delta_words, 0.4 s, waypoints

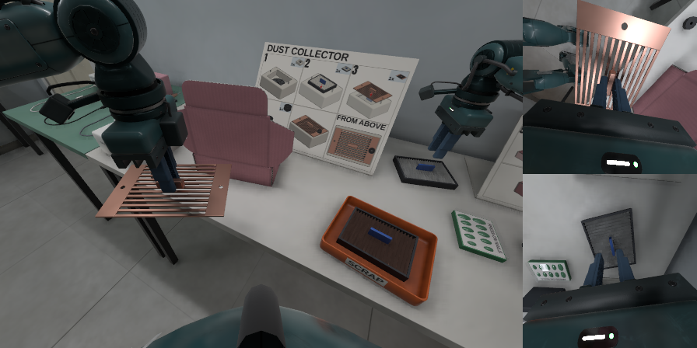R 447 314 439, 0 100 -1, 20 1 98, 24. L -149 238 247, 0 100 0, -1 0 100, 11. Base. Head 0 42. Camera 399, 0 67 74, 100 0 0

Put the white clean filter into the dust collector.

R right 6 down 53 away 6 L up 1 tipaway 0 close 11 B500500500 E500500
